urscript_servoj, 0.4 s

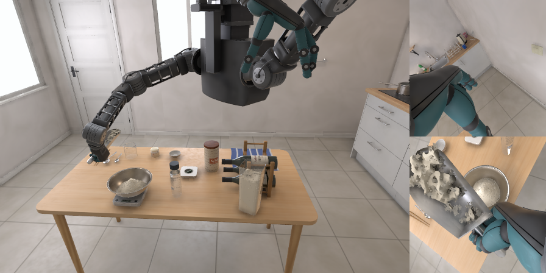R joints 74 22 -99 60 61 -94 -87, 612 -295 324, 38 -82 -44, -55 18 -82, 0, tips 18 51 121, 25 54 126, 5 41 119, -10 43 56. L joints 1 140 6 92 111 -115 128, 377 529 801, 6 -1 -100, 61 -79 4, 96, tips 15 12 123, 21 -106 124, 4 -106 125, -13 -107 122. Torso joints 652. Base. Camera 773 824 889, -54 -72 -44, -80 60 -2
servoj([1.2865, 0.3764, -1.7257, 1.0528, 1.0590, -1.6333, -1.5165]) # right
rq_move(255) # right
set_thumb([0.018, 0.051, 0.121]) # right
set_index([0.025, 0.054, 0.126]) # right
set_middle([0.005, 0.041, 0.119]) # right
set_ring([-0.010, 0.043, 0.056]) # right
servoj([0.0106, 2.4372, 0.1121, 1.6022, 1.9457, -2.0019, 2.2260]) # left
rq_move(0) # left
set_thumb([0.015, 0.012, 0.123]) # left
set_index([0.021, -0.106, 0.124]) # left
set_middle([0.004, -0.106, 0.125]) # left
set_ring([-0.013, -0.107, 0.122]) # left
set_torso([0.652])
set_base([0.000, 0.000, 0.0000])

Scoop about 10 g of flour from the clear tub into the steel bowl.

servoj([1.2867, 0.3749, -1.7257, 1.0493, 1.0603, -1.6361, -1.5185]) # right
set_thumb([0.030, 0.074, 0.107]) # right
set_index([0.017, 0.027, 0.112]) # right
set_middle([0.005, 0.039, 0.118]) # right
servoj([0.0140, 2.4353, 0.1114, 1.6056, 1.9457, -1.9997, 2.2286]) # left
set_base([0.031, 0.036, -0.2044])
